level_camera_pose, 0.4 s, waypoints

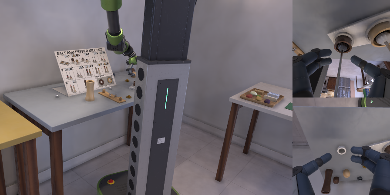R 202 481 1965, -16 98 7, -58 -3 -82, 42, tips 0 -30 129, 12 29 130, -12 29 130. L -29 511 1828, 22 90 -37, 78 7 63, 42, tips 0 30 129, 12 -30 131, -12 -29 131. Base. Camera 605, 3 35 94, 100 -9 0
R551620741484598507442497418042t500500500i500500500m500500500 L493628707522590463578507563042t500500500i500500500m500500500 B500500500

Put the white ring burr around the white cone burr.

R535635753458587524434489425042m500499500 L470619696523592468569508572042i500501500
